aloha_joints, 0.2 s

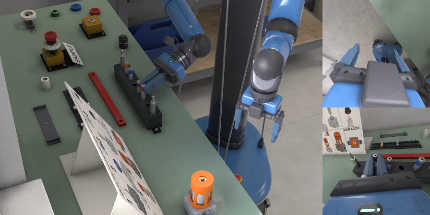R joints -49 -8 92 -74 -71 -89, 471 -79 945, 87 -39 -30, -40 -91 0, 11. L joints 11 17 97 0 -114 -11, 519 299 982, 0 0 -100, 0 -100 0, 94. Torso joints 781. Base. Camera 1588 572 1980, -67 -35 -65, -49 87 2
[0.187, 0.299, 1.690, 0.000, -1.989, -0.187, 1.00, -0.848, -0.142, 1.609, -1.285, -1.247, -1.557, 0.12, 0.781, 0.000, 0.000, 0.000]

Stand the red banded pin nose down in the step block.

[0.187, 0.298, 1.691, 0.000, -1.989, -0.187, 1.00, -0.849, -0.150, 1.685, -1.264, -1.263, -1.625, 0.00, 0.782, 0.000, 0.000, 0.000]
